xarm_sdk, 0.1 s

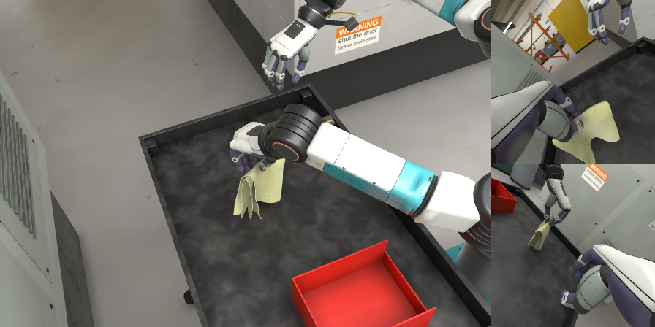R 498 -349 1016, 17 5 -98, 95 25 18, 34, tips 15 23 122, 21 72 123, 4 72 123, -13 73 120, -28 74 108. L 648 -165 993, 3 -10 -99, -32 94 -11, 1, tips 16 -35 123, 23 -51 120, 6 -51 124, -13 -49 120, -28 -50 106. Camera 854 437 1698, -19 -64 -74, -93 36 -8
right.set_servo_cartesian([498.2, -349.4, 1015.8, 169.8, -0.2, 104.8])
right.set_gripper_position(314)
right.move_thumb(14.9, 23.0, 121.9)
right.move_index(21.0, 72.4, 122.7)
right.move_middle(3.8, 72.3, 122.8)
right.move_ring(-12.7, 72.7, 119.6)
right.move_little(-27.7, 74.1, 107.7)
left.set_servo_cartesian([647.9, -165.0, 993.4, -173.8, -0.2, -161.5])
left.set_gripper_position(7)
left.move_thumb(16.4, -35.2, 122.9)
left.move_index(23.4, -51.0, 120.1)
left.move_middle(5.5, -50.9, 124.2)
left.move_ring(-12.7, -48.7, 120.0)
left.move_little(-28.1, -50.1, 106.0)

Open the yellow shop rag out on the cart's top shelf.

right.set_servo_cartesian([497.6, -350.5, 1015.9, 169.8, -0.2, 104.7])
right.set_gripper_position(316)
right.move_thumb(14.7, 22.3, 121.9)
right.move_index(21.1, 71.9, 122.5)
right.move_middle(3.8, 71.9, 123.2)
right.move_ring(-12.6, 72.2, 119.8)
right.move_little(-27.8, 74.2, 107.2)
left.set_servo_cartesian([647.6, -167.6, 992.8, -173.8, -0.2, -161.7])
left.set_gripper_position(0)
left.move_thumb(17.8, -60.4, 111.6)
left.move_index(20.3, -40.3, 115.7)
left.move_middle(5.1, -41.7, 119.8)
left.move_ring(-12.6, -47.9, 119.6)
